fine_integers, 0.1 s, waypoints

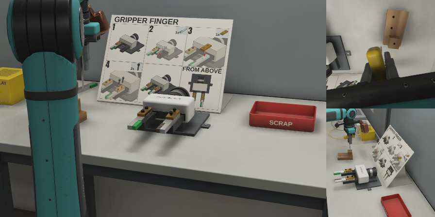R 621 193 173, 0 -1 -100, -11 99 -1, 17. Base. Camera -666 -395 536, 91 25 -34, 26 -97 -2
62098,19279,17338,1725,-31353,113,1738,0,0,0

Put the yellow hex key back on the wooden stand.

62872,23037,16121,-2741,-31290,-10,0,7,-1,1
